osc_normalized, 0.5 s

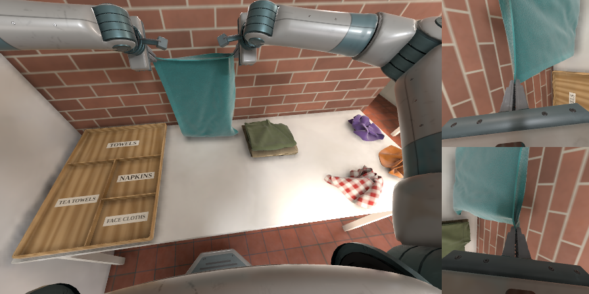R 799 -149 1317, 83 2 -56, 56 0 83, 3. L 797 175 1317, 83 0 -56, -56 -1 -83, 3. Base. Head -7 51. Camera 133 -8 1570, 63 -7 -78, -11 -99 0

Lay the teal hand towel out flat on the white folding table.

[-0.499, -0.008, -0.478, 0.003, 0.221, 0.003, 0.98, -0.505, -0.016, -0.471, 0.002, 0.213, -0.003, 0.99, 0.000, 0.000, 0.000, 0.000, 0.000]
